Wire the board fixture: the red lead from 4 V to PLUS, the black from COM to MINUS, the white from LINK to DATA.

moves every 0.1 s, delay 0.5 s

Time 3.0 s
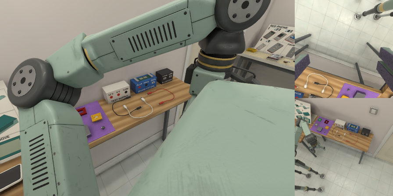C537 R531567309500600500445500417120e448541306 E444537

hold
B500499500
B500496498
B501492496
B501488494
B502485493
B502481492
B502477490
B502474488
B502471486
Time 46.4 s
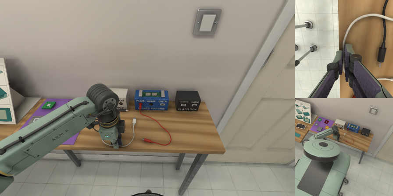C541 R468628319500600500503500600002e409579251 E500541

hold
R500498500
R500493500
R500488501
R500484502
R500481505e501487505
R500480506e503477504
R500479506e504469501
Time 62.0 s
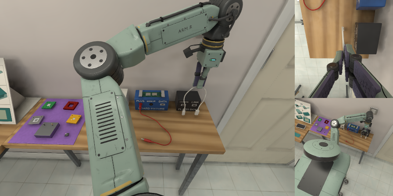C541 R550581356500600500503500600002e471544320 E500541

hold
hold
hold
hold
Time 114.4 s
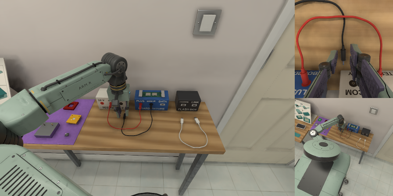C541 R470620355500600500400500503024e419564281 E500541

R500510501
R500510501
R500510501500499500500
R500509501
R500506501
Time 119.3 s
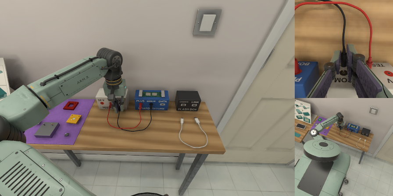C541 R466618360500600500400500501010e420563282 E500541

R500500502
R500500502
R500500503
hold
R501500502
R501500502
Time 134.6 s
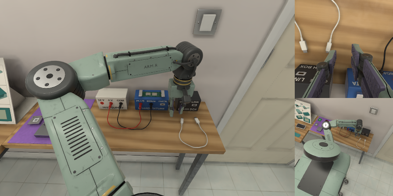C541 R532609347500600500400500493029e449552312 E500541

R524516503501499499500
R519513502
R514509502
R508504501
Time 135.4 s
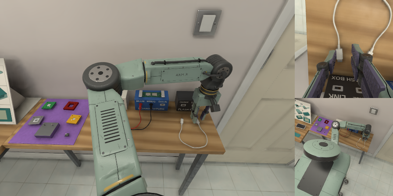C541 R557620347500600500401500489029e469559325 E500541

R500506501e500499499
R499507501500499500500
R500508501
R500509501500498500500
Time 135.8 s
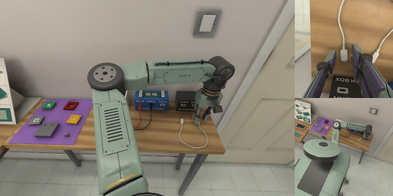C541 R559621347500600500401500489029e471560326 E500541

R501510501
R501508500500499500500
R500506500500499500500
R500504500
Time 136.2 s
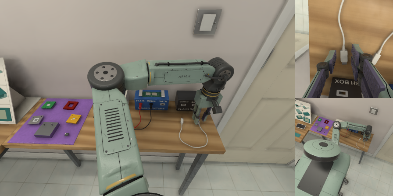C541 R559622348500600500401500488029e471559326 E500541

hold
hold
R500500500500500500471
hold
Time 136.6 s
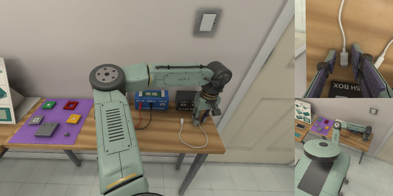C541 R559626348500600500401500486029e471561327 E500541

hold
hold
hold
hold
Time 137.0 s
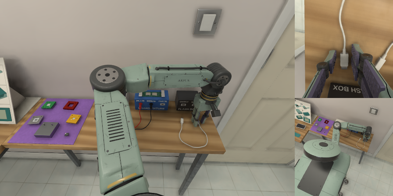C541 R559627348500600500401500485029e471562327 E500541

hold
hold
hold
hold
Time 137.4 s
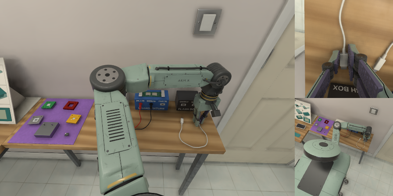C541 R559627348500600500401500485015e471562327 E500541

hold
hold
R500498500
R500495500500501500500
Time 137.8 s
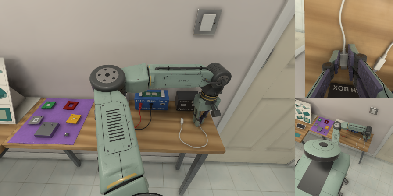C541 R559627348500600500401500485014e471562327 E500541

R499492501500502500500
R499490502500503500500
R499489504500503500500
R499489505500504500500
R499488506500505500500
R499489508500505500500
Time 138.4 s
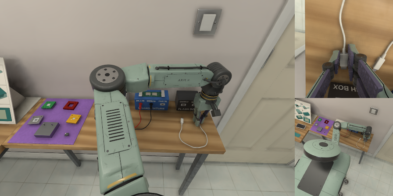C541 R559626348500600500401500486014e471561327 E500541

R498491510500505500500e501495499
R497493510500506500500
R498495510500505500500
R499498511
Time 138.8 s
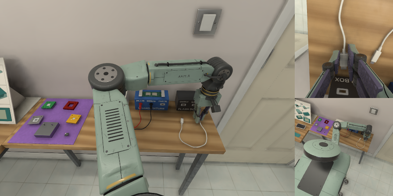C541 R559622350500600500400500491014e471560326 E500541

R499500509500501500500
R499500506
R500499503501501500500
hold
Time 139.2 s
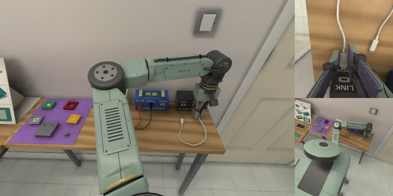C541 R558618353500600500400500499014e472559326 E500541

R500500500500500500500
hold
hold
R500501501
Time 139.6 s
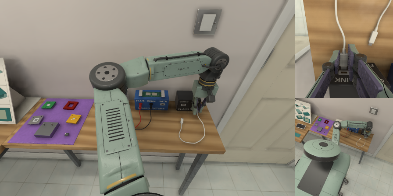C541 R557617357500600499400500501014e472560327 E500541

R499501502
R499501502
R499501502
R499501502
hold
R500500500
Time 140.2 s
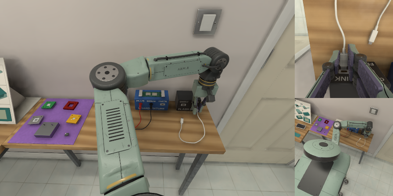C541 R557617358500600500400500502014e472560327 E500541

hold
hold
hold
R501500500
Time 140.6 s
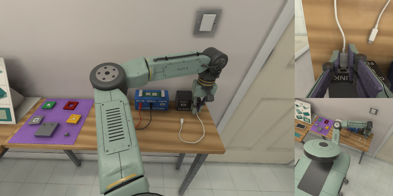C541 R557618358500600500400500502014e472560327 E500541

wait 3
R500500501
R500500502
R500500502
R500500502
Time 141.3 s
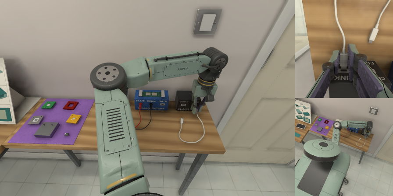C541 R557618358500600500400500502014e473560327 E500541

R500500503
R500500503
R500500504
hold
hold
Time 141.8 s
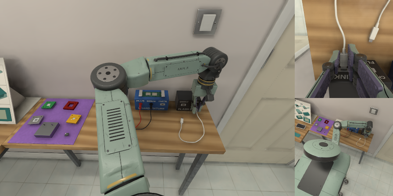C541 R557618359500600500400500502014e473560327 E500541

hold
R500501502
hold
R499500503
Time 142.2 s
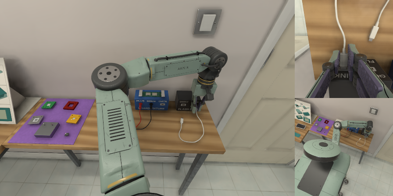C541 R557618360500600499400500502014e473560327 E500541

hold
R500499503
R500500503
hold
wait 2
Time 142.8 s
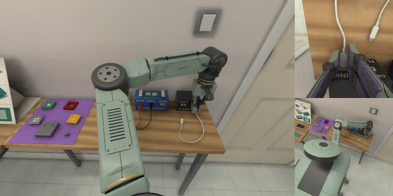C541 R557618360500600499400500502014e473560327 E500541

R500500503
hold
R500500504500500500500
hold
R500501505500500500500
hold
R500501505500499500500
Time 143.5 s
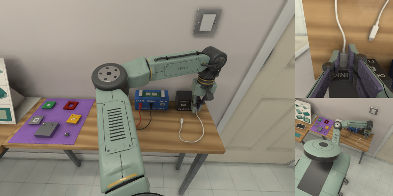C541 R557617360500600499400500502014e473561327 E500541

R500500505
R500501506500500500500
R499501506500500500500
hold
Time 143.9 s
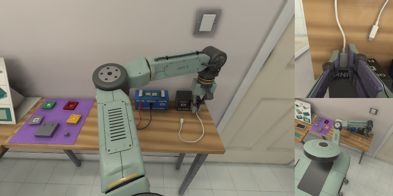C541 R557617360500600498400500502014e474561328 E500541

R499501504500499500500
R499500505
R499500505500500500500
R499501505500500500500
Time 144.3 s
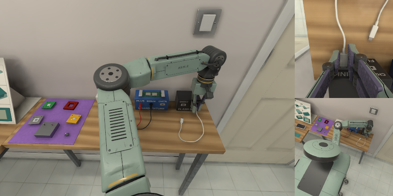C541 R557617361500600496400500502014e474561328 E500541

R500501505500500500500
R500501505500500500500
R500501506500500500500
R500501506500500500500
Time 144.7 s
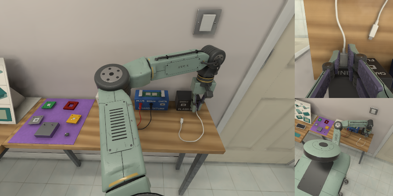C541 R557617361500600495400500501014e475562328 E500541

R500501501
hold
hold
hold
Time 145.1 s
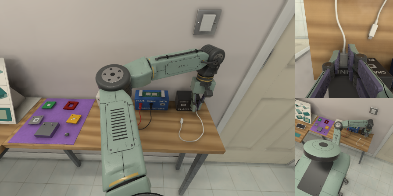C541 R557617362500600493400500502014e475562328 E500541

hold
hold
hold
R500500500
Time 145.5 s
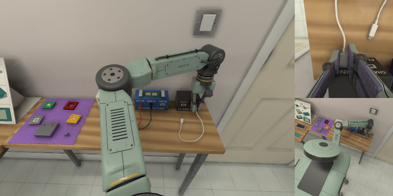C541 R557617361500600493400500502014e475562328 E500541

hold
hold
hold
R500500499
hold
hold
hold
R500500498
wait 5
R500500500500500500500
hold
hold
hold
R500500500500500500514
R500500500500500500511
hold
hold
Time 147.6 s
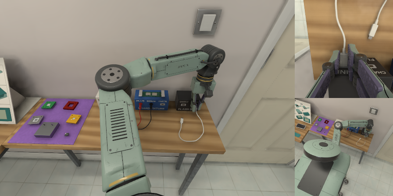C541 R557617362500600494400500502014e475562328 E500541

hold
hold
R500496497
R500492495502501500500
R500489494504501500500
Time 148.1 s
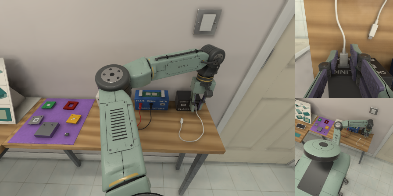C541 R557617361500600494400500502026e475562328 E500541

R498488493505501500500
R494492492503503500500
R488497492501506500500
R482500491500507500500
R478501490500507500500e477500491
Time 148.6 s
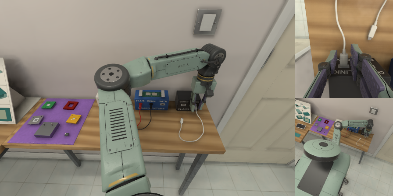C541 R557616360500600495400500502025e474561328 E500541

R478501490499507500500
R479502490499507500500
R483507491500507500500
R486512492500506500500
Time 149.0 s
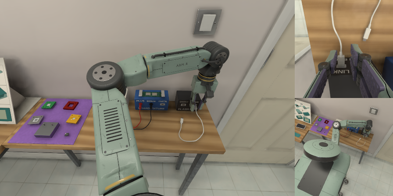C541 R555612357500600500400500507026e470559326 E500541

R490515493499505500500
R492516494499504500500e492506497
R495514496500503500500
R498510496
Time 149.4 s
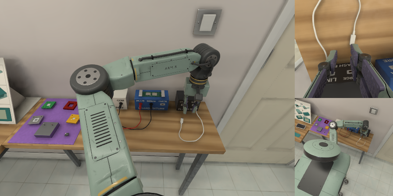C541 R546613353500600500402500517026e461560322 E500541

R499505498
hold
R500500500
hold
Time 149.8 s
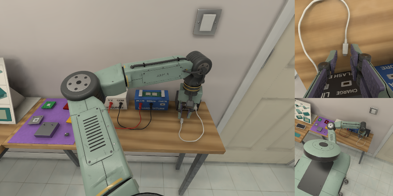C541 R541619350501600500403501525026e455563320 E500541

hold
R500501500500501501500
R500503500
R500505499
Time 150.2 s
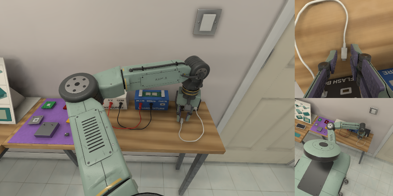C541 R540621349501600500404501526026e454564320 E500541

R500507498
R499508499500501499500
R499509500
R500509500
R501508500
R500505500500501500500
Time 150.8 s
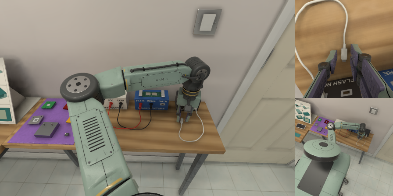C541 R540622349500600500404500527026e455564320 E500541

R500503500
hold
R500502500
hold
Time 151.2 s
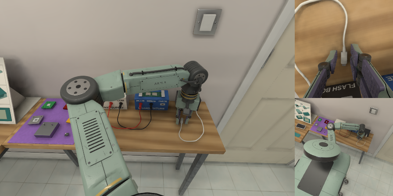C541 R540626348501600500404501528026e454567320 E500541

hold
hold
R499501499
R499501499500500500474
R499500499
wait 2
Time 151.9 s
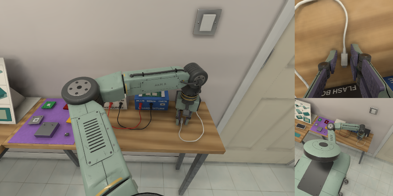C541 R540627348500600500404500529025e454568320 E500541

hold
hold
hold
hold
hold
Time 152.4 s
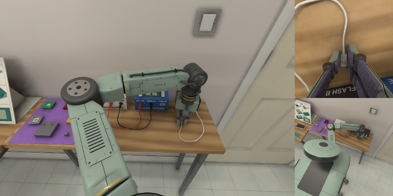C541 R540627348500600500404500529012e454567320 E500541

hold
hold
hold
R499497500500499500500
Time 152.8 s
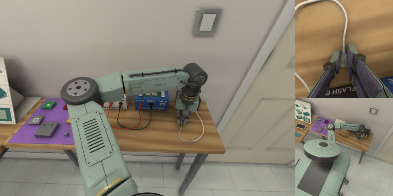C541 R540627348500600500404500529012e454568320 E500541

R497493501500498500500
R495490502500497500500
R493489503500496500500e496491496
R491489503500496500500
R488490502500495500500
R485492503500494500500
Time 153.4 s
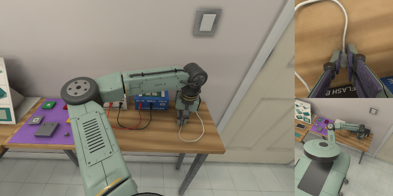C541 R540627348500600500404500528011e453567320 E500541

R482494505500494501500
R481495505499495501500
R481495505500495500500
R481496506500494500500e488497489
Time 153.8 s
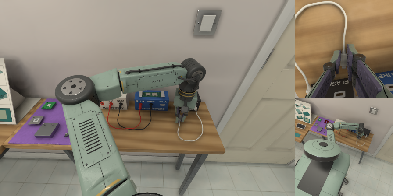C541 R537623349500600500403500523011e451565318 E500541

R481498506500494500500
R482498508500495500500
R483498511500495500500
R488499512500496500500
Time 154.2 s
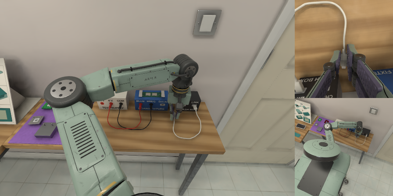C541 R529620351500600500401500515011e447564315 E500541

R493500512500497501500
R497500510500498501500
R499499508
hold
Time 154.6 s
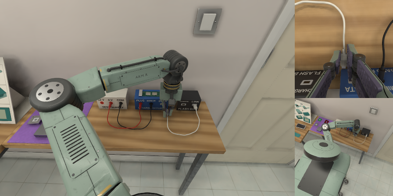C541 R521618354500600500400500507011e442563310 E500541

R500500501
hold
hold
hold
